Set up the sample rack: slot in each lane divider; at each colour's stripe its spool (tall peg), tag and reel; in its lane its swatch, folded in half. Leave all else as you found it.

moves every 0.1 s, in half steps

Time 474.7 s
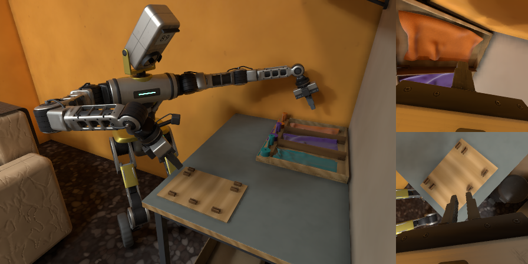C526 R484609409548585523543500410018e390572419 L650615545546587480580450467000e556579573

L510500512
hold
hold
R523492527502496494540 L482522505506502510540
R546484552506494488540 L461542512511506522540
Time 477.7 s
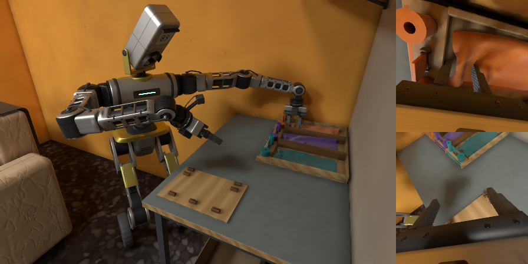C526 R511600441564564542555500416099e405578421 L631646553504600498588495452041e559580565

L500506500
hold
hold
hold
L502508498
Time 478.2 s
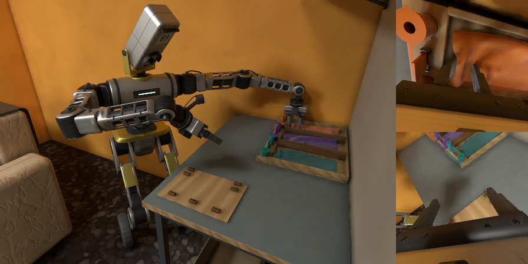C526 R511600441564564542555500416099e405578421 L631646553504600498588495452040e559580565

hold
hold
L502506498500500500489
L504506496
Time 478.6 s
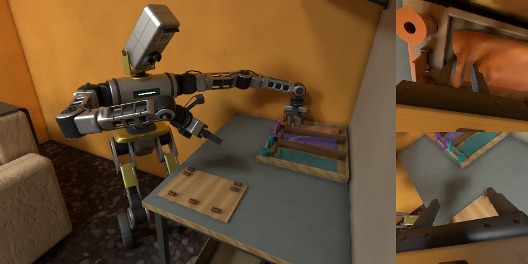C526 R511600441564564542555500416099e405578421 L632646553504600498588496452029e559580564

L510506494498500498500
hold
hold
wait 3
L504506496500500500490
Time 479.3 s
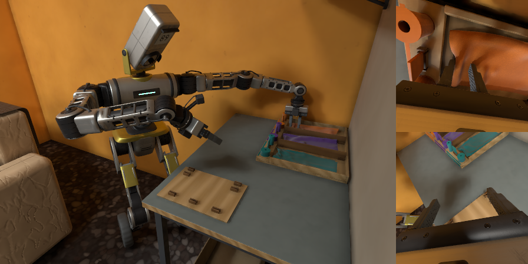C526 R511600441564564542555500416099e405578421 L632646552504600498588495452030e559580562

L508506494
L510506494
hold
hold
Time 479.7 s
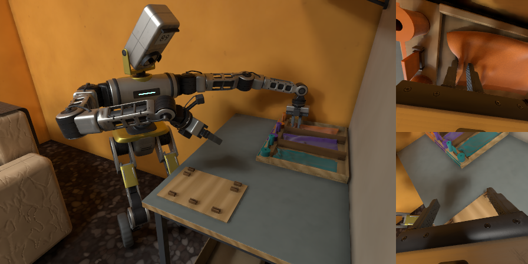C526 R511600441564564542555500416099e405578421 L634646552504600497588495453020e560581558

hold
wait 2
L502506498500500500490
L506506496
L506508496
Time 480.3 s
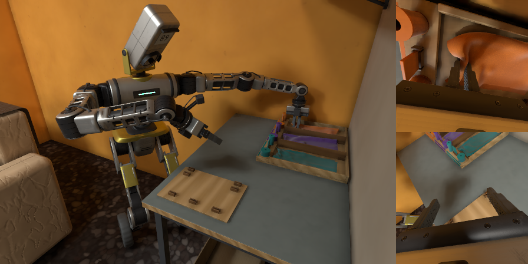C526 R511600441564564542555500416099e405578421 L634646551504600497588495453010e561581557

hold
hold
hold
L500508498500500500504
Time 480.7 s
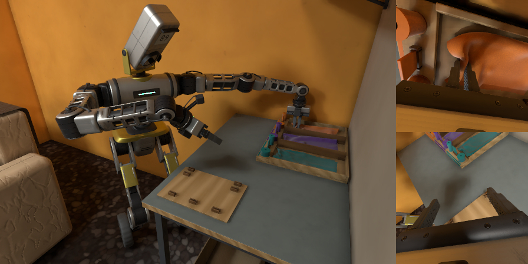C526 R511600441564564542555500416099e405578421 L635646551504600497588495453010e561582555

hold
hold
L500506500500502500497
L502506500500502500493
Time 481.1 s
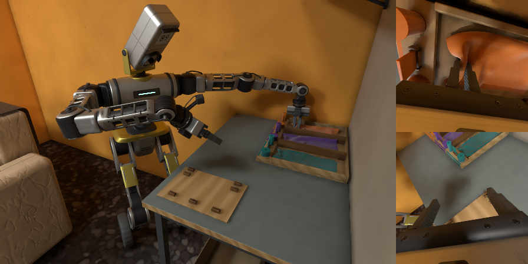C526 R511600441564564542555500416099e405578421 L635646551505600497588494452006e561582556

L502506498500500502494
L504506496
L504506496
hold
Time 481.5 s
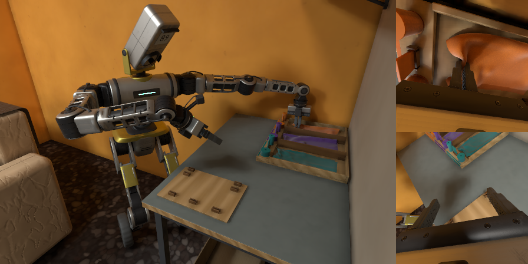C526 R511600441564564542555500416099e405578421 L636646551504600497588495452004e561584551

hold
L500506498502500500490
hold
hold
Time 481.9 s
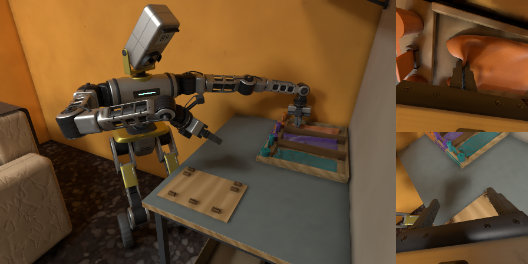C526 R511600441564564542555500416099e405578421 L636646551505600498588495452003e562584550

L500496500498500498500
L500490498494500492500
R500500500 L500484498492500490500
L502480496492502490500
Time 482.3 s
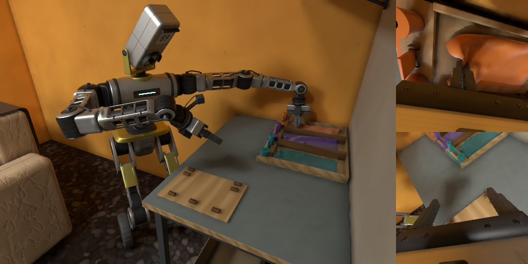C526 R511600441564564542555500416099e405578421 L636643550510599494587488452003e560580561

L508472494491500484500
L514464495487500477500
L516460493485500475500
L518460491487500475500
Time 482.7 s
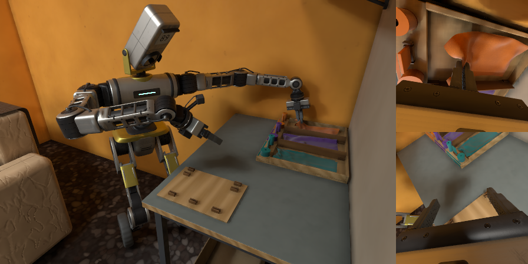C526 R511601441564564542555500416099e405578421 L639636549526596485584471454003e555580574

L518460491487500475500
L516464495487500477500
L510478498491500486500
hold
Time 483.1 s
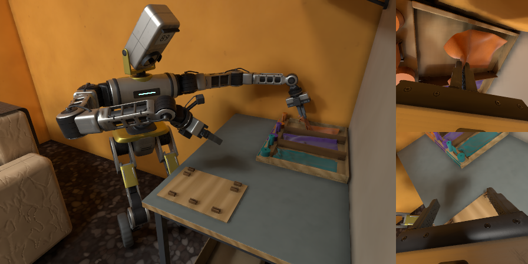C526 R511601441564564542555500416099e405578421 L641629548538590478579456457003e552582580

L502500498
hold
L502498498500500498500
L514478493494498488500
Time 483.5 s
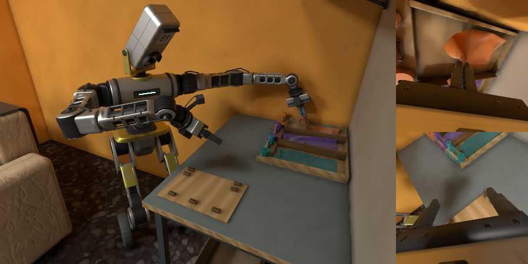C526 R511601441564564542555500416099e405578421 L642629547539589478578455457003e552582580

L527456485489496478500
L533446479485496473500
L535442479485496471500
L533442479485496471500
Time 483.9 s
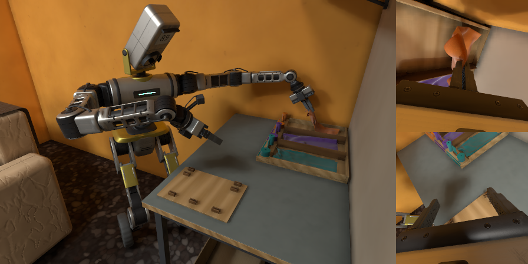C526 R511601441564564542555500416099e405578421 L649617543556577471569437465003e551583582

L533442481485494471500
L539442480485494473500
L543442476487494473500
L543446476489494474500
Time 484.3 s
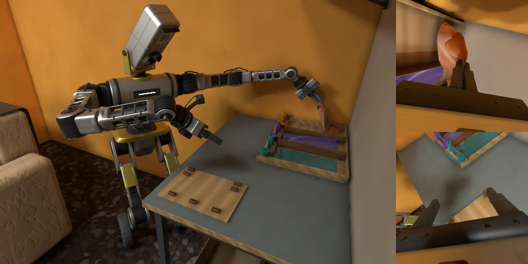C526 R511601441564564542555500416099e405578421 L658605539571562467556421475003e551582581

L541446478489494476500
L539446478489494476500
L537446477491494476500
L535450477491494478500
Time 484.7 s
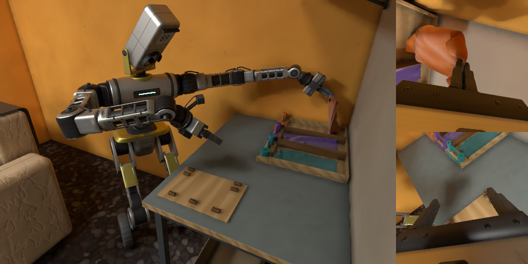C526 R511601441564564542555500416099e405578421 L666593534582546466543411483003e554581577

L531452477493494480500
L531454481493494482500
L531456483493496482500
L529456485493496482500
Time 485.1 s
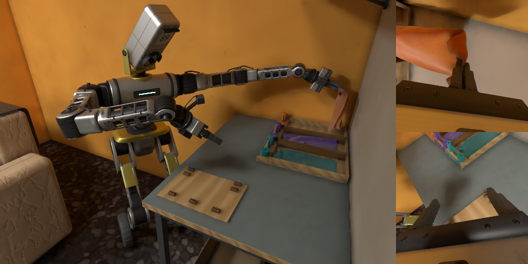C526 R511601441564564542555500416099e405578421 L672583530589533467531405489003e556578572

L525458487495496482500
L514474493496496488500
L506492498
hold
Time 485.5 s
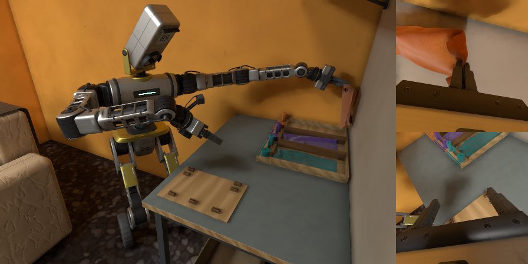C526 R511601441564564542555500416099e405578421 L675579528591526469524403492003e557577568

L500500500
hold
hold
hold
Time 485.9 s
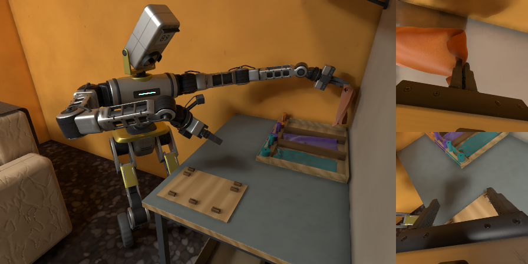C526 R511601441564564542555500416099e405578421 L675579528591526469524403491003e558577568

hold
hold
hold
hold
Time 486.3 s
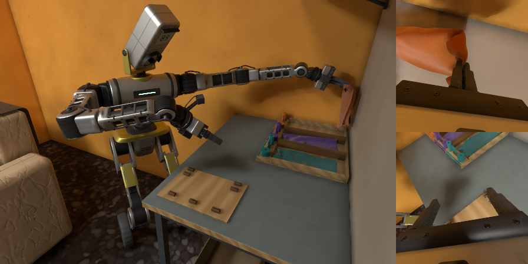C526 R511601441564564542555500416099e405578421 L675579528591526469524403491003e558577568

hold
hold
hold
hold
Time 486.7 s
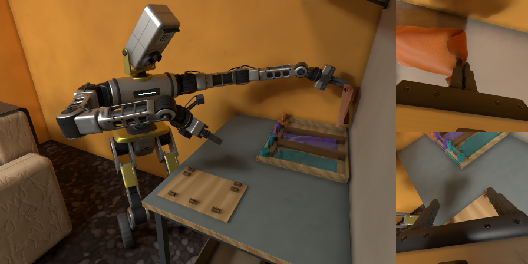C526 R511601441564564542555500416099e405578421 L675579528591526469524403491003e558577568

hold
hold
hold
hold
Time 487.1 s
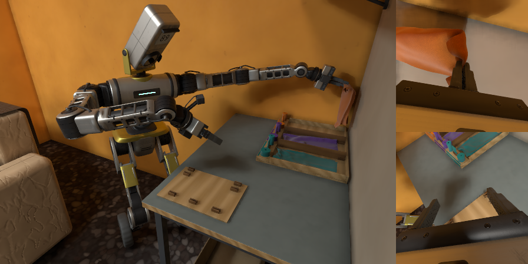C526 R511601441564564542555500416099e405578421 L675579528591526469524403491003e558577568

hold
hold
hold
hold
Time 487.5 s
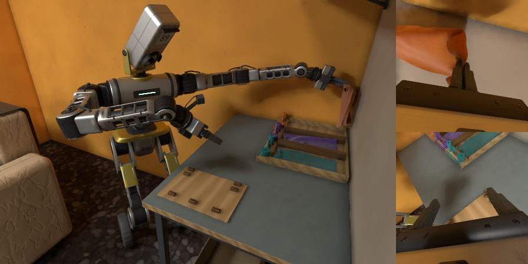C526 R511601441564564542555500416099e405578421 L675579528591526469524403491003e558577568

hold
hold
hold
hold
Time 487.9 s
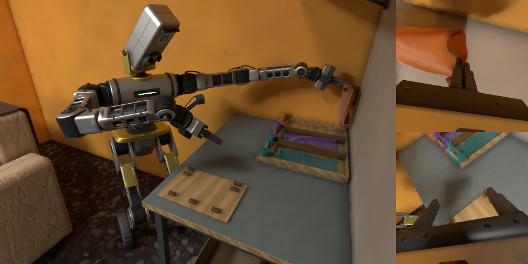C526 R511601441564564542555500416099e405578421 L675579528591526469524403491003e558577568

hold
hold
hold
hold
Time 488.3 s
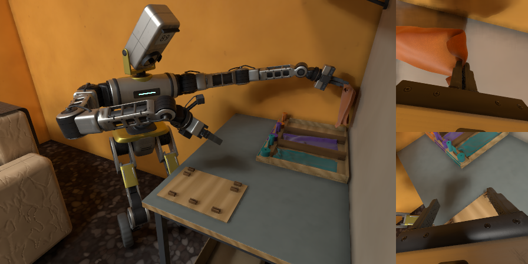C526 R511601441564564542555500416099e405578421 L675579528591526469524403491003e558577568

hold
hold
hold
hold
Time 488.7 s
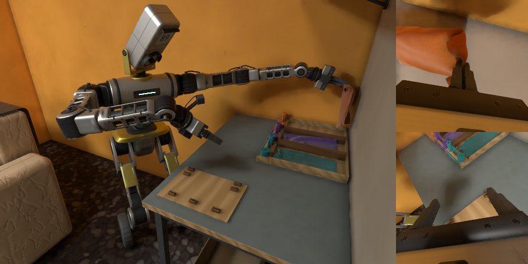C526 R511601441564564542555500416099e405578421 L675579528591526469524403491003e558577568

hold
hold
hold
hold
hold
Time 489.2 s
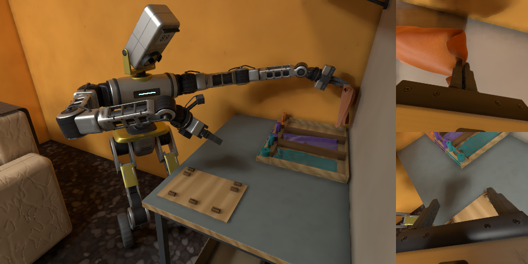C526 R511601441564564542555500416099e405578421 L675579528591526469524403491003e558577568

L506512500
L512524498
L514528497500500498500
L512528494
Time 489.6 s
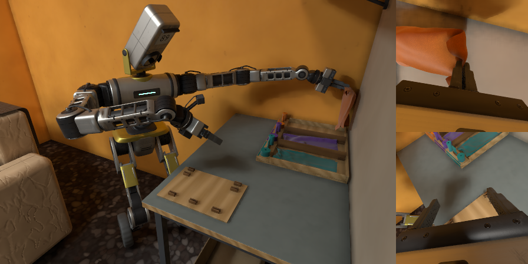C526 R511601441564564542555500416099e405578421 L677583528591525469524403491003e558577566

L512528496498500498500
L512528496
L510528496
L506528496
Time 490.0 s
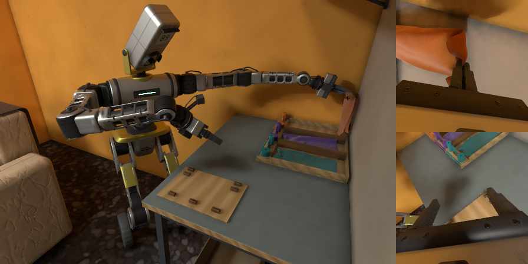C526 R511601441564564542555500416099e405578421 L680589527592525468523403492003e559578563

L502528496
L500530500
L494522504500502502500
L486514509502502504500
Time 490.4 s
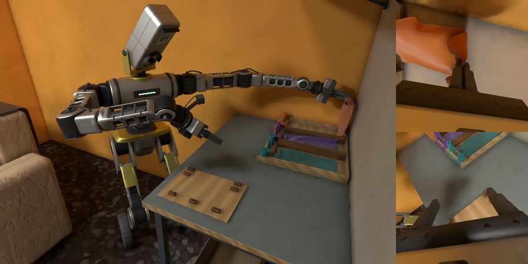C526 R511601441564564542555500416099e405578421 L679595527591525468524403492003e559579563

L480510511502502506500
L478510509502502508500
L476508509504502508500
L476506511504502510500
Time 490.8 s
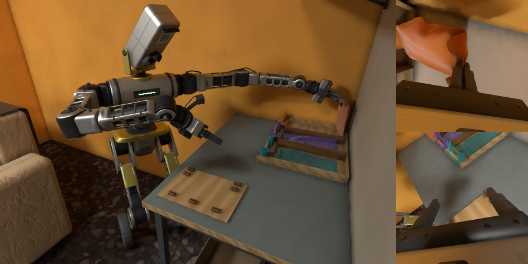C526 R511601441564564542555500416099e405578421 L675597529589531467529405490003e557579570

L477506513504504510500
L477510513506504512500
L473516515507504516500
L467518517507506518500
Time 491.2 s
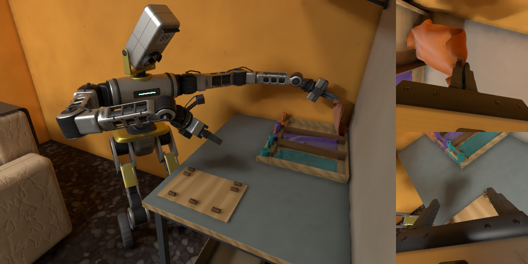C526 R511601441564564542555500416099e405578421 L670599532585540467538409485003e555580575

L467520519507508520500e491510520
L471518517507508520500e494510512
L482512509505504514500
hold
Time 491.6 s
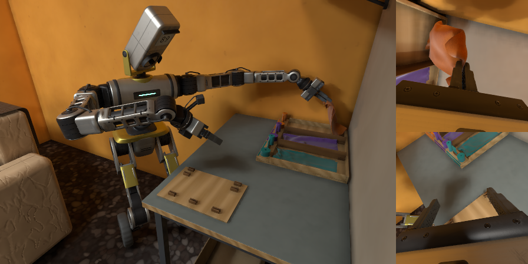C526 R511601441564564542555500416099e405578421 L664603535578553465548415479003e553581578

hold
hold
hold
hold
L504470496500500496500
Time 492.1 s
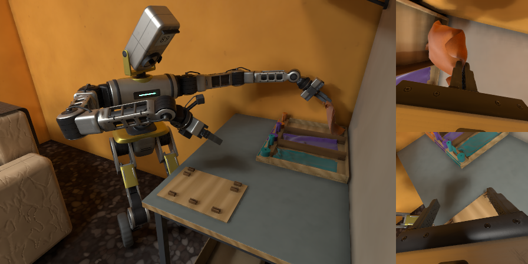C526 R511601441564564542555500416099e405578421 L664603535577553465549415479003e553581578

L508440492498500494500
L510424492496500492500
L508424496496500492500
L488428500502506496500
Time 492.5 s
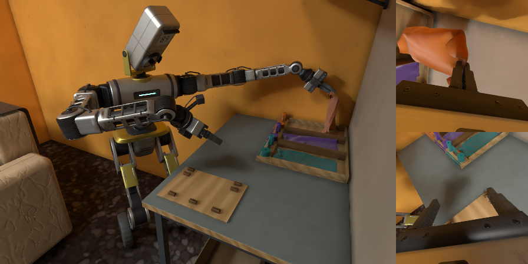C526 R511601441564564542555500416099e405578421 L665588534580548464544412480003e555580575

L468432501510514500500
L460432502514518503500
L458438500514518505500
L450458496518516503500
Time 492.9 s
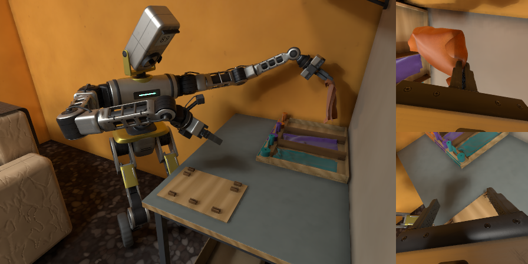C526 R511601441564564542555500416099e405578421 L657574534575552459542415468003e555578575

L442480494522516501500
L434492497522516501500
L430492497522516501500
L430492497524516501500
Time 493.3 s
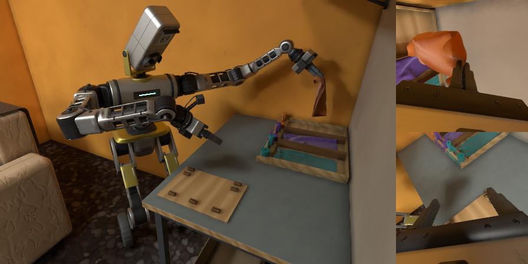C526 R511601441564564542555500416099e405578421 L644570534570559460538422451003e552580580

L432494495524516501500
L432494493522516501500
L432492493522516501500e494510506
L432492493524516501500
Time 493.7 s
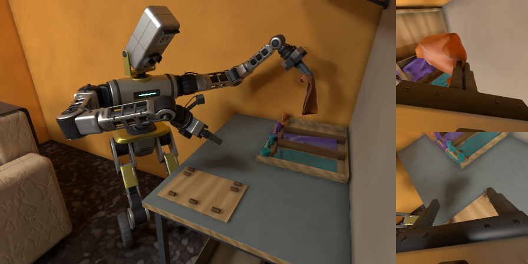C526 R511601441564564542555500416099e405578421 L629568532566566463531431434003e550582583

L432492495524516503500
L434498493522520503500
L436504491522522505500
L440508492522522505500
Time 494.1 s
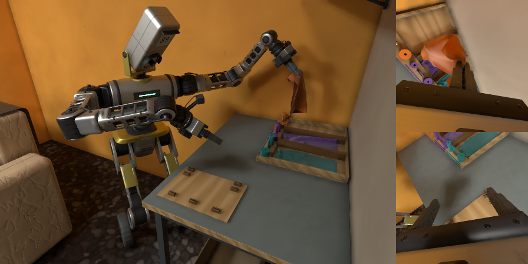C526 R511600441564564542555500416099e405578421 L615568531560572466522444420003e550583584

L440508492522522505500
L440508494520520505500
L438508491520522507500
L438506490522522507500
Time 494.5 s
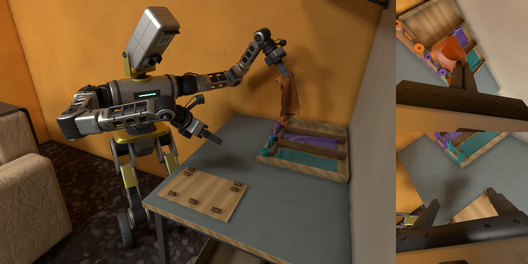C526 R511601441564564542555500416099e405578421 L602569530552579469510458410003e549582584

L438504490522522505500
L444502494518518503500
L450502496516516505500
L450504496516518505500
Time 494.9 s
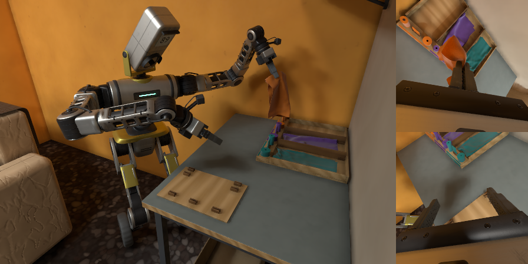C526 R511601441564564542555500416099e405578421 L590570528546585473498471404003e550581584

L444506494520520505500
L442508492520522505500e479458527
L444522488518524505500e477468527
L450532488514526503500e475480529
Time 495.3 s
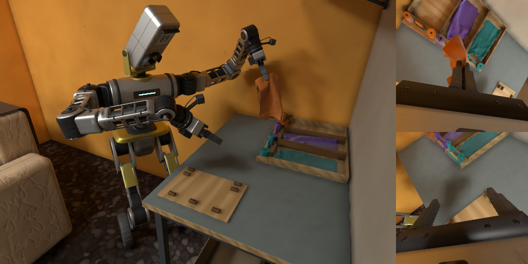C526 R511600441564564542555500416099e405578421 L578572526539589479484484403003e545573589

L452534490514526503500e477486525
L452530492514526503500e479482521
L452530492514526505500e481482517
L452530492514526505500e483480513
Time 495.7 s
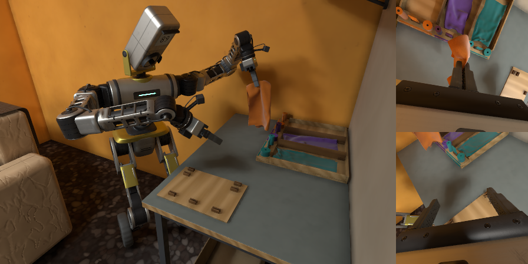C526 R511600441564564542555500416099e405578421 L567579524534592481465493406003e541569594

L452530490514526503500e486480509
L460524492512522502500e488482508
L480514495e494490504
hold
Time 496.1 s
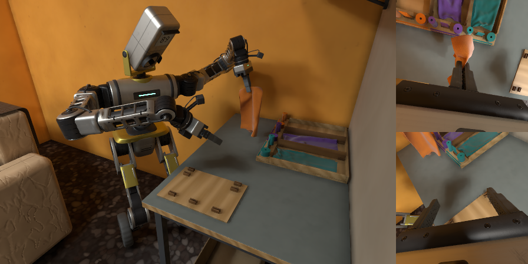C526 R511601441564564542555500416099e405578421 L560584522530594484452500412003e538566595

L500500500
hold
hold
hold
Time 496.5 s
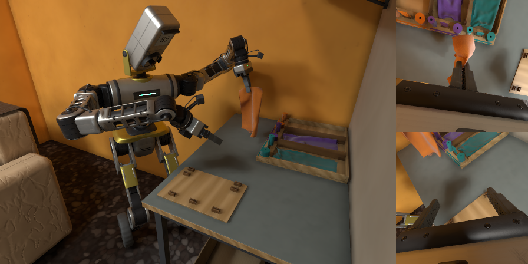C526 R511601441564564542555500416099e405578421 L560584522529594484452500412003e538566595

hold
hold
hold
hold
